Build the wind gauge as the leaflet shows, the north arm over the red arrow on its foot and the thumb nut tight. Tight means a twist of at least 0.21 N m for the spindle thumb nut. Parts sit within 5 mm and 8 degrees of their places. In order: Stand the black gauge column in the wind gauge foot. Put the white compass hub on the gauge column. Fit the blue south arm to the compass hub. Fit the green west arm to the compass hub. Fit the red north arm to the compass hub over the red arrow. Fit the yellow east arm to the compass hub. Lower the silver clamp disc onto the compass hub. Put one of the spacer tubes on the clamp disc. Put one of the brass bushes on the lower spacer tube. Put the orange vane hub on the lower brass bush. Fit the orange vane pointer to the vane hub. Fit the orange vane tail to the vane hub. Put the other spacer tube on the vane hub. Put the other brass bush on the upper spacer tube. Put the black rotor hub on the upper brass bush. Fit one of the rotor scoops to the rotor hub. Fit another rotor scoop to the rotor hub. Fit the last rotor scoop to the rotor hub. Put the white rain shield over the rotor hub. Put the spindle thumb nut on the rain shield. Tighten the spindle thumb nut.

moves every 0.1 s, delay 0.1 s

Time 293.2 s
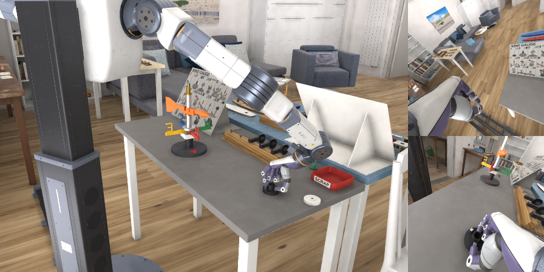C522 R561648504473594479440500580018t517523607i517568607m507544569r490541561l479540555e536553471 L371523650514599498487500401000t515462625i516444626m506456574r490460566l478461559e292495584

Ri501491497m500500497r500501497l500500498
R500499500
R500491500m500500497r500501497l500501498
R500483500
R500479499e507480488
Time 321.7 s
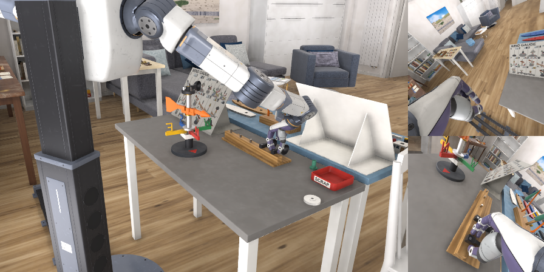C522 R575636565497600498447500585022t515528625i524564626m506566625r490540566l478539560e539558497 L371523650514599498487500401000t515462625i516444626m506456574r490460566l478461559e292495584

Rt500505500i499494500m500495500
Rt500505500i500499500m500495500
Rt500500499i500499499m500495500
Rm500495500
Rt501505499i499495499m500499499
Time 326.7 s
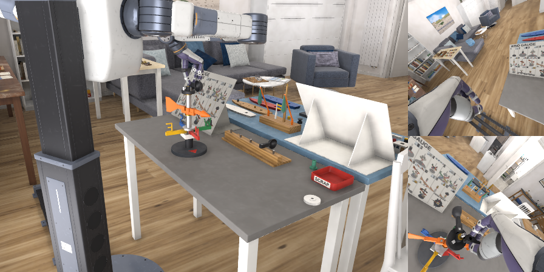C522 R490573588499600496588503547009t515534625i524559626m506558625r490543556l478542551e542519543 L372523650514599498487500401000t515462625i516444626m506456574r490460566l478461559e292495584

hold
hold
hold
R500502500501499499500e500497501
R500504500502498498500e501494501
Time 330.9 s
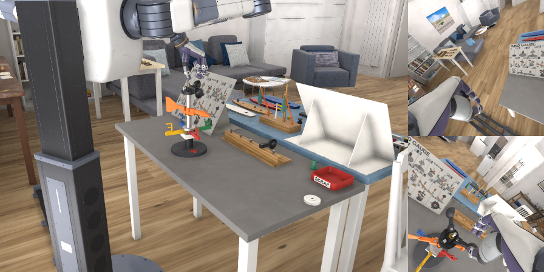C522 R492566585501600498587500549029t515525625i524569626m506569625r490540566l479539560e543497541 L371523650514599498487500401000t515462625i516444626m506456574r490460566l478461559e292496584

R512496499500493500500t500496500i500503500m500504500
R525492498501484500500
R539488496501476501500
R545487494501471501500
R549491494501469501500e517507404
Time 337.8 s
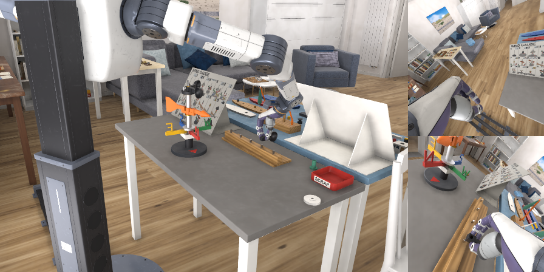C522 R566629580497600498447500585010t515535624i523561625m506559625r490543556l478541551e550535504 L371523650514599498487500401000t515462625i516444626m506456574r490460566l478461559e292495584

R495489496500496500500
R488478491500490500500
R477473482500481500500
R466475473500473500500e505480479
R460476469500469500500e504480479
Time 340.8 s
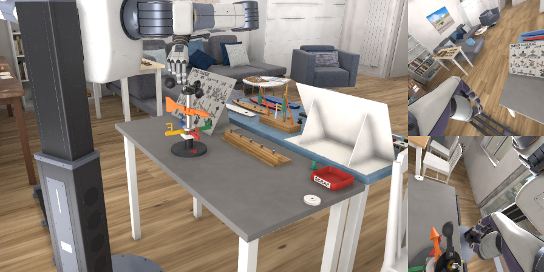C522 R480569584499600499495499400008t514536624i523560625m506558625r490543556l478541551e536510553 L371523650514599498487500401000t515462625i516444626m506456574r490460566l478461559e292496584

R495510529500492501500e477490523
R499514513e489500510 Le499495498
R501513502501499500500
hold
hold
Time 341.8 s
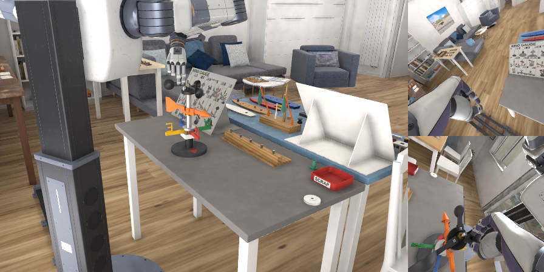C522 R478574594498600499505499400007t514537624i523560625m506558624r490543556l478541551e526505563 L371523650514599498487500401000t515462625i516444626m506456574r490460566l478461559e292495584

R500502501499502503500
hold
R500501500500501501500
R500502500
R500503501
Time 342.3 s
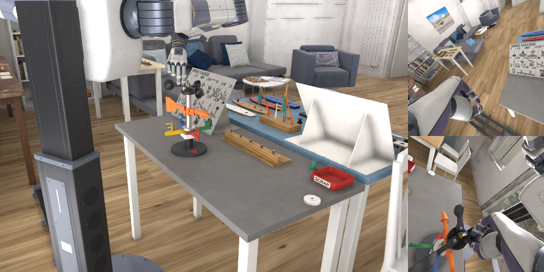C522 R478575594496600498502499400007t514537624i523560625m506558624r490543556l478541551e527506562 L371523650514599498487500401000t515462625i516444626m506456574r490460566l478461559e292495584

R500504501
hold
R500502500
R500501500
hold
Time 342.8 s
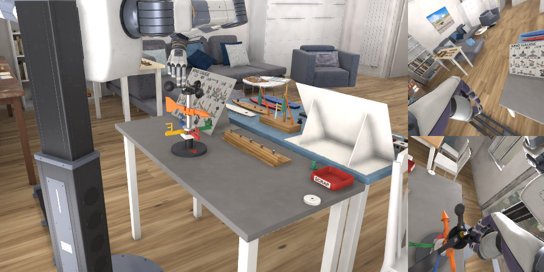C522 R478576594496600498502499400008t514536624i523560625m506558625r490543556l478541551e527507563 L371523650514599498487500401000t515462625i516444626m506456574r490460566l478461559e292495584

hold
hold
R500505500
R500510500
R500509499t503515495
hold
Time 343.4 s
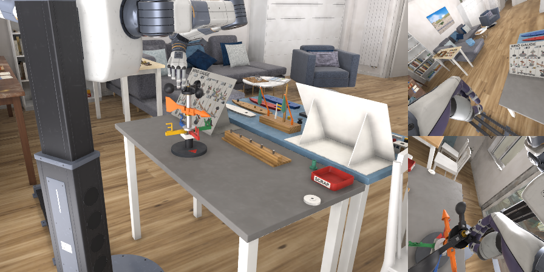C522 R478579594496600498502498400009t514535624i523560625m506559625r490543556l478541551e526508563 L371523650514599498487500401000t515462625i516444626m506456574r490460566l478461559e292495584

R501500500
hold
hold
Rt502509498i500496499m500496499
Rt500502500i500499500m500499500
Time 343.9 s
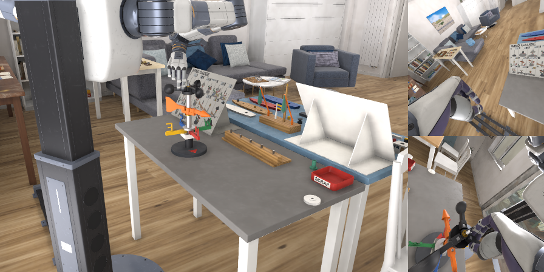C522 R478579594496600498502499400010t515535624i523560625m506558625r490543556l478541551e526508563 L371523650514599498487500401000t515462625i516444626m506456574r490460566l478461559e292495584

Rt500498500i500502500m500502500
Rt500497500i500504500m500504500
Rt500492500i500508500m500508500r500499501l500499501
Rt501492500i500507500m500508500r500499502l500499504
Ri500503500r500498506l500499503
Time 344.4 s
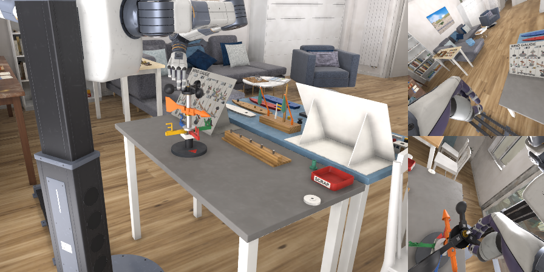C522 R478579594496600498502499400022t514529625i524567625m506565625r490543556l478541552e526508563 L371523650514599498487500401000t515462625i516444626m506456574r490460566l478461559e292495584

Rt500498500r500499504l501499506
Rr500499507
Rr500499505l501499504
R500497500r500499503
R500489500r500500502
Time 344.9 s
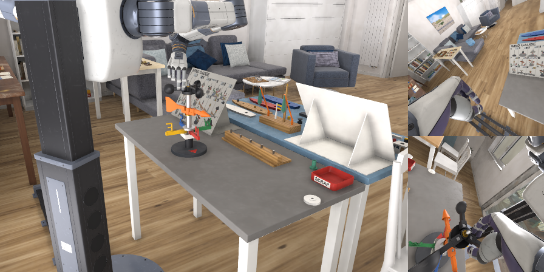C522 R478579594496600498502499400028t515525625i524568625m506569625r490540565l479539559e526508563 L371523650514599498487500401000t515462625i516444626m506456574r490460566l478461559e292495584

R498482500
R494476500e498485501
R491477500
R490482500
R492489500
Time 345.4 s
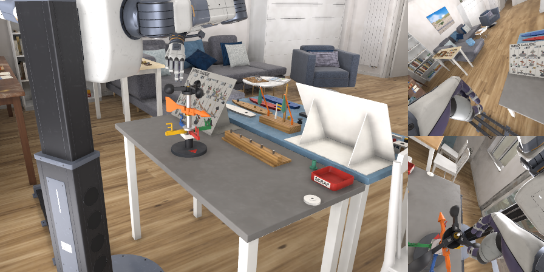C522 R476569594496600499502499400028t515525625i524568625m506569625r490540566l479539559e526503563 L371523650514599498487500401000t515462625i516444626m506456574r490460566l478461559e292496584

R496495500
hold
hold
hold
R500489500
R500476500
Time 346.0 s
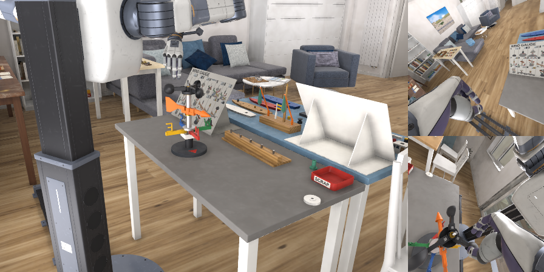C522 R474567594496600498502499400028t515525625i524568625m506569625r490540566l479539559e525502563 L371523650514599498487500401000t515462625i516444626m506456574r490460566l478461559e292496584

R500463500e500478497
R500457500e496464496
R500456500e495462495
R500462499e496472495
R500472500
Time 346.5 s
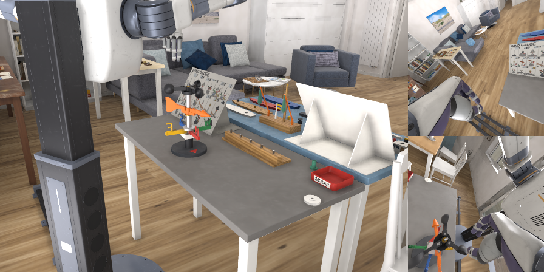C522 R474547594496600499502499400028t515525625i524568625m506569625r490540566l479539559e525489561 L371523650514599498487500401000t515462625i516444626m506456574r490460566l478461559e292496584

R501482500
R501491501
hold
hold
hold
hold
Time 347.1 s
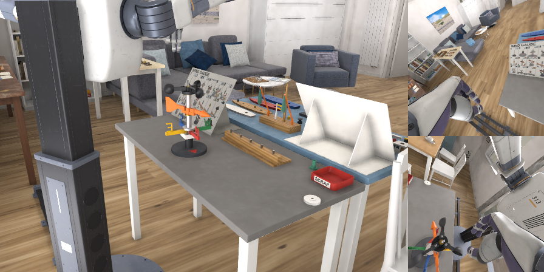C522 R474541594496600498502499400028t515525625i524568625m506569625r490540566l479539559e524485560 L371523650514599498487500401000t515462625i516444626m506456574r490460566l478461559e292495584

hold
R499500501501501501500
R498500501501503501500e503505499
R497500502502504502500e505510499
R497500503502505503500e506513499
R497500504502506503500e506514499
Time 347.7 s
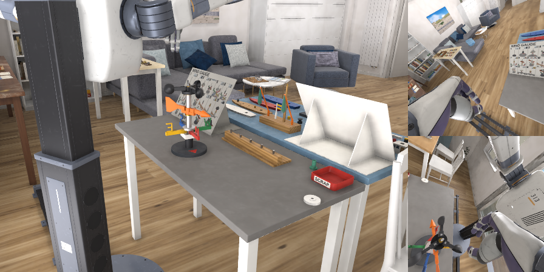C522 R473541595493600501498501400028t515525625i524568625m506569625r490540566l479539559e525487560 L371523650514599498487500401000t515462625i516444626m506456574r490460566l478461559e292496584

R497499505503507503500e507515498
R497498505503508504500e508520498
R498498506503510505500e510523496
R499498506503512506500e510524495
R501497507503514506500e510525494
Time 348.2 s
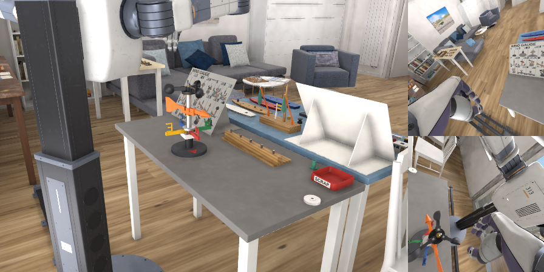C522 R472540598487599507484505401028t515525625i524568625m506569625r490540566l479539559e529496559 L371523650514599498487500401000t515462625i516444626m506456574r490460566l478461559e292495584

R504496507503516506500e510527493
R506496508502518507500e512528489
R510496508502520507500e511530488
R514495508501522507500e510533487
R518496507500523508500e510535484
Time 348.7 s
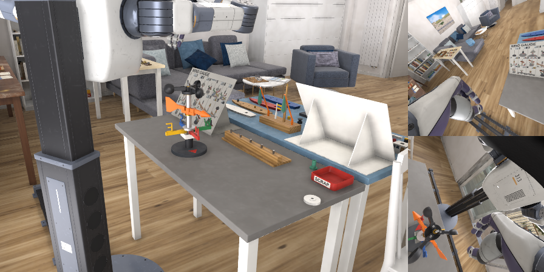C522 R475538602480597516453505412028t515525625i524568625m506569625r490540566l479539559e534509555 L371523650514599498487500401000t515462625i516444626m506456574r490460566l478461559e292495584

R522497506498525509500e510534481
R527498505497527509500e510533478
R533499503496530508500e509533476
R538501501494531509500e508534473
R543502498492532509500e507533470
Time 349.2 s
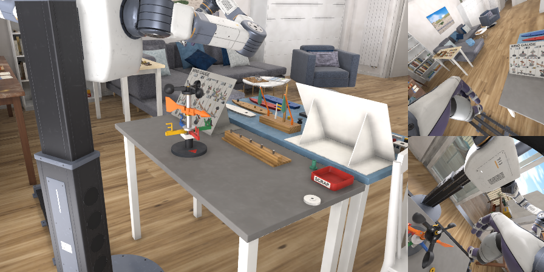C522 R488536605475594523417491444028t515525625i524568625m506569625r490540566l479539559e539527545 L371523650514599498487500401000t515462625i516444626m506456574r490460566l478461559e292496584

R547504495491533509500e506530468
R551506491490535510500e505530465
R555507487489536510500e504528462
R557508482488536510500e503524461
R559509477487536511500e501522459
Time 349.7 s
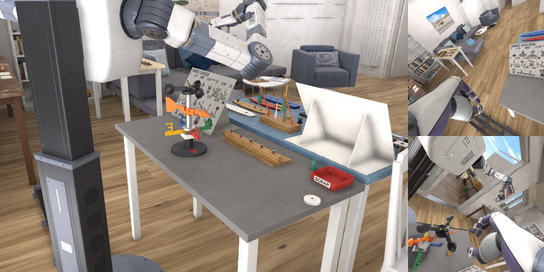C522 R514539601472593523405470505028t515525625i524568625m506569625r490540566l479539559e542543527 L371523650514599498487500401000t515462625i516444626m506456574r490460566l478461559e292496584

R561510471486537511500e500520457
R561509466486537511500e500516457
R562507461486538511500e499512455
R560505457487537511500e498508456
R557504453488536510500e497505457
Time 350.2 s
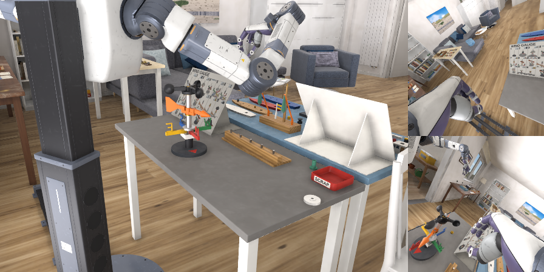C522 R545543584466592520438462569028t515525625i524568625m506569625r490540566l479539559e542552505 L371523650514599498487500401000t515462625i516444626m506456574r490460566l478461559e292496584

R554505449489534510500e496503457
R549507446490531510500e494501457
R542510445491526508500e493500460
R536510444491523506500e491499461
R531508445492521505500e491497463
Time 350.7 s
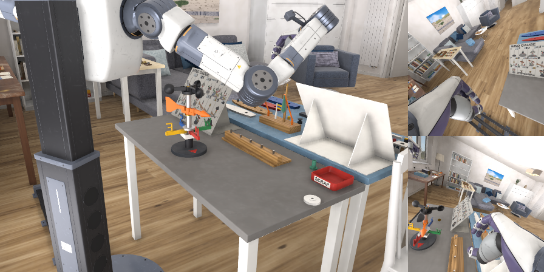C522 R571547557463590524491471595028t515525625i524568625m506569625r490540566l479539559e540554483 L371523650514599498487500401000t515462625i516444626m506456574r490460566l478461559e292495584

R528505446492520504500e491493464
R525502448492519503500e492490466
R523498449493518503500e493488469
R520495452493516502500e493488472
R517493455493514501500e494486474
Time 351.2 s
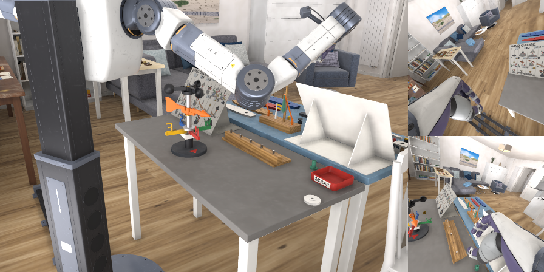C522 R584547530465590526527484595028t515525625i524568625m506569625r490540566l479539559e535551466 L371523650514599498487500401000t515462625i516444626m506456574r490460566l478461559e292495584

R514492459494512500500e494486476
R511494463495510499500e493487478
R508495465495507498500e493487480
R505496468495504498500e494487482
R503497472495502498500e494488484
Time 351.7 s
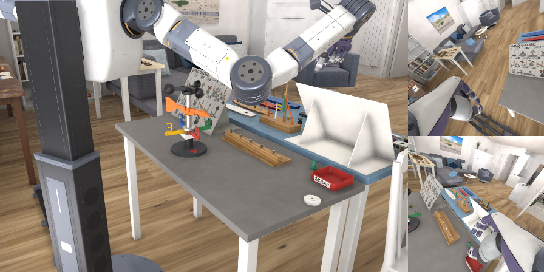C522 R591544509470593523544492590028t515525625i524568625m506569625r490540566l479539559e531544454 L371523650514599498487500401000t515462625i516444626m506456574r490460566l478461559e292495584

R502498475495502498500e495489486
R502498478495501498500e495490488
R501497480496501498500e496490489
R501496482497500498500e496492491
R501496484497500499500e497491492
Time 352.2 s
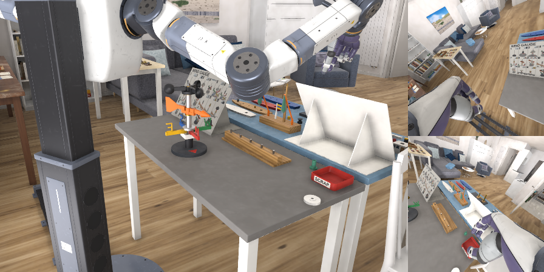C522 R592543497474595517546497589028t515525625i524568625m506569625r490540566l479539559e529539446 L371523650514599498487500401000t515462625i516444626m506456574r490460566l478461559e292496584

R501497487497500499500e498491493
R501497489497500499500e498492494
R500497491498500499500e497495495
R500497493499500499500e499496497
R500498495499500499500e499497498
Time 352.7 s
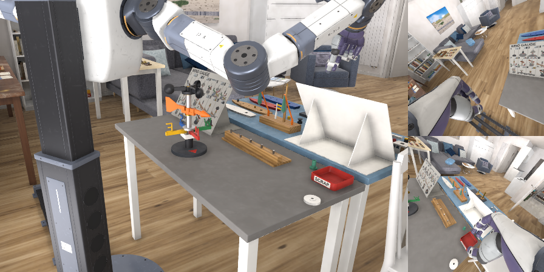C522 R592541491476596513546500589028t515525625i524568625m506569625r490540566l479539559e527535443 L371523650514599498487500401000t515462625i516444626m506456574r490460566l478461559e292496584

R501499497e499497498
Re500498499
R500500500
hold
hold
R500514500
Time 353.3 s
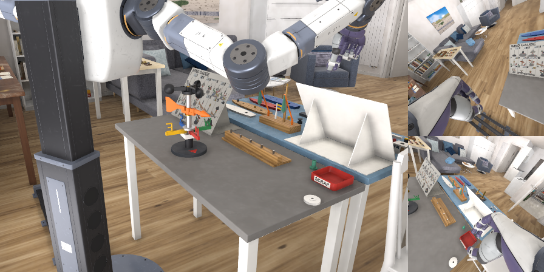C522 R592541490477597512546500589028t515525625i524568625m506569625r490540566l479539559e527534442 L371523650514599498487500401000t515462625i516444626m506456574r490460566l478461559e292495584

R501530500
R501545500
R501553501
R500557500e485518496
R500556499e487517498
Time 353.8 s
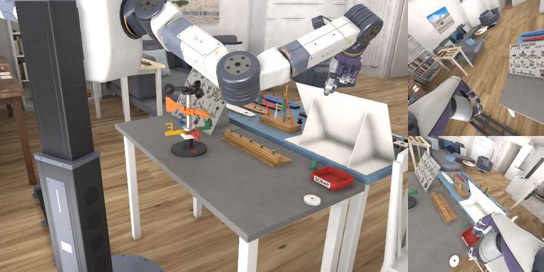C522 R593560490476596512546501589028t515525625i524568625m506569625r490540566l479539559e523540441 L371523650514599498487500401000t515462625i516444626m506456574r490460566l478461559e292496584

R500557499e488517500
R500556500e490518503
R500556501e492517505
R500555501500500499500e494517507
R500556500e495518509
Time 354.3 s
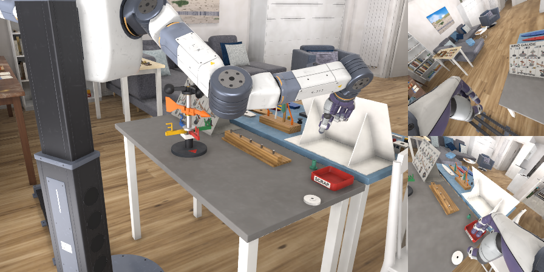C522 R593589490476596512546501589028t515525625i524568625m506569625r490540566l479539559e518549442 L371523650514599498487500401000t515462625i516444626m506456574r490460566l478461559e292496584

R501555499e497517511
R501555499
R501555500
R500553500
R499550501
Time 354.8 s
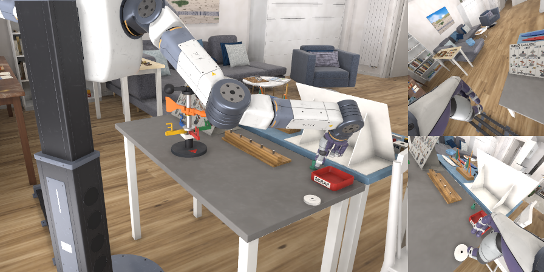C522 R593617490477597512546500589028t515525625i524568625m506569625r490540566l479539559e517557449 L371523650514599498487500401000t515462625i516444626m506456574r490460566l478461559e292495584

R499539501
R499526500
R500514499
hold
hold
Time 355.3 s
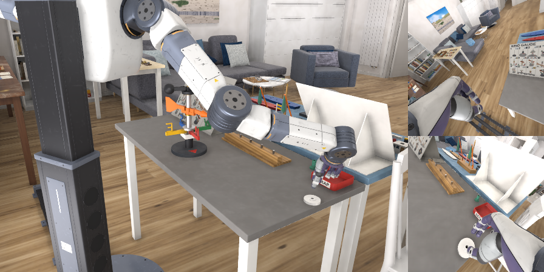C522 R593633490477597512546500589028t515525625i524568625m506569625r490540566l479539559e518563456 L371523650514599498487500401000t515462625i516444626m506456574r490460566l478461559e292495584

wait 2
Ri500501500
Rt500496500i499506501m500496498
Rt500485502i497518503m499484486
Rt500473501i495527501m499478470
Rt501469498i494528497m500481460
